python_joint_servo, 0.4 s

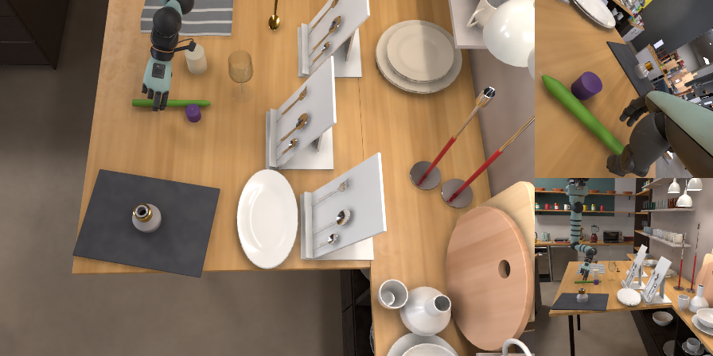R joints -33 -14 105 71 -50 -30, 320 -22 49, -7 -30 -95, 97 -26 0, 58, tips 15 10 124, 24 83 126, 5 83 126, -11 40 66, -27 38 59. Torso joints 570. Base. Camera 1165 105 1387, -35 9 -93, 24 97 0
arm.servo_j([-0.573, -0.245, 1.841, 1.246, -0.867, -0.528])
arm.gripper.move(0.058)
arm.move_thumb(0.015, 0.010, 0.124)
arm.move_index(0.024, 0.083, 0.126)
arm.move_middle(0.005, 0.083, 0.126)
arm.move_ring(-0.011, 0.040, 0.066)
arm.move_little(-0.027, 0.038, 0.059)
torso.move(0.570)
base.move(0.000, 0.000, 0.000)

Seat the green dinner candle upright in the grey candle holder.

arm.servo_j([-0.554, -0.254, 1.789, 1.153, -0.845, -0.442])
arm.gripper.move(0.047)
arm.move_thumb(0.015, 0.016, 0.125)
arm.move_index(0.024, 0.078, 0.126)
arm.move_middle(0.005, 0.077, 0.126)
arm.move_ring(-0.011, 0.040, 0.065)
